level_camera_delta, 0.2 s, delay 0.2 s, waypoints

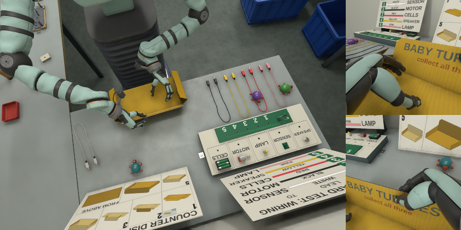R -163 778 262, 61 67 42, 26 33 -91, 0, tips 13 35 104, 18 43 105, 3 42 105. L -106 821 375, -22 67 -71, -92 9 38, 60, tips 12 -3 104, 18 -76 105, 4 -75 105. Base. Camera 853, -5 94 33, 100 6 0

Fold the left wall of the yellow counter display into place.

R498501501500500500500t506536475i498475484m502486491 L499499500500499500501t500500500i500500500m499500500 B500500500
